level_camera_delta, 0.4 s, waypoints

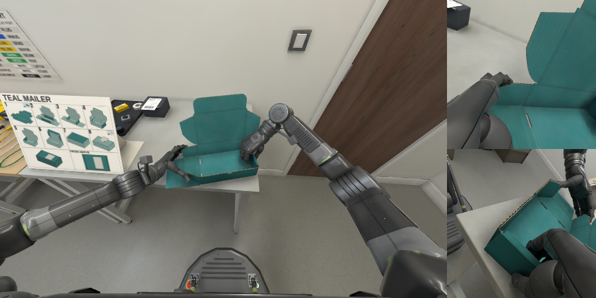R 121 510 393, 5 100 3, -93 5 -36, 3, tips 16 40 123, 21 59 124, 4 57 124, -12 54 120, -27 59 109. L -137 491 364, 84 50 20, 23 0 -97, 96, tips 15 36 106, 21 -130 107, 4 -131 108, -13 -131 104, -30 -124 85. Base. Camera 1382, 0 75 67, 100 0 0

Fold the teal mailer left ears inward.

R500503499500500500497t496523490i499484493m501491495r501497499l500500500 L513501498500503500499t500500500i500500500m500500500r500500501l500499499 B500500500
